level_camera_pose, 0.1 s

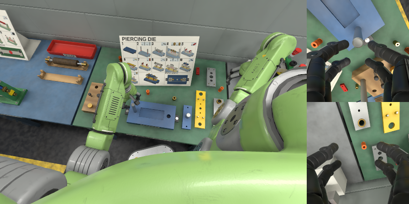R 428 636 372, 0 100 0, -92 0 39, 66, tips 18 -41 147, 18 41 147, -18 41 147, -18 -41 147. L -122 688 293, 1 100 0, -76 1 -66, 32, tips 18 24 147, 18 -24 147, -18 -22 146, -18 22 146. Base. Head -13 67. Camera 825, 0 92 39, 100 0 0
R607659343500600500408500539066t500500500i500500500m500500500r500500500 L470672323501600500424501434032t500500500i500500500m500500500r500500500 B500500500 E500500

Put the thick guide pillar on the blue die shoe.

L466667327501600500421501439035t500501500i500499500m500497500r500503500
